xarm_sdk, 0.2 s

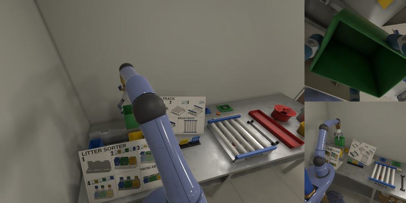R 610 120 320, 0 0 -100, 7 -100 0, 98, tips 0 -57 147, 49 28 146, -51 28 147. Base. Camera 24 131 828, 77 -18 -61, -23 -97 0
arm.set_servo_cartesian([609.8, 119.6, 320.3, -179.9, -0.1, 3.8])
arm.set_gripper_position(587)
arm.move_thumb(0.0, -56.6, 147.0)
arm.move_index(48.8, 27.9, 146.5)
arm.move_middle(-51.2, 28.2, 146.7)
base.move(0.0, 0.0, 0.0)

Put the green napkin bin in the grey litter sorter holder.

arm.set_servo_cartesian([595.0, 170.5, 327.3, -179.8, -0.1, 2.8])
arm.set_gripper_position(499)
arm.move_thumb(0.0, -45.8, 146.7)
arm.move_index(28.1, 21.2, 144.5)
arm.move_middle(-28.2, 20.2, 144.6)
